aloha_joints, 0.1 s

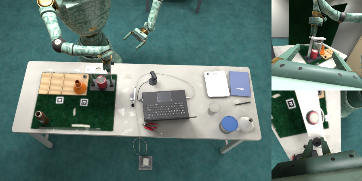R joints 89 10 -85 71 119 -112 -147, 538 -37 267, -2 -1 -100, -90 44 1, 26. L joints 73 71 -115 107 -130 -54 35, 409 196 255, 37 -93 2, -93 -37 1, 110. Torso joints 341. Base. Camera 1413 -251 1801, -38 18 -91, 44 90 0
[1.279, 1.235, -2.011, 1.871, -2.277, -0.938, 0.610, 1.00, 1.558, 0.183, -1.484, 1.236, 2.079, -1.957, -2.565, 0.24, 0.341, 0.000, 0.000, 0.000]

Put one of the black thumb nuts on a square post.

[1.279, 1.235, -2.011, 1.871, -2.278, -0.938, 0.611, 1.00, 1.554, 0.177, -1.490, 1.232, 2.074, -1.958, -2.563, 0.15, 0.341, 0.000, 0.000, 0.000]
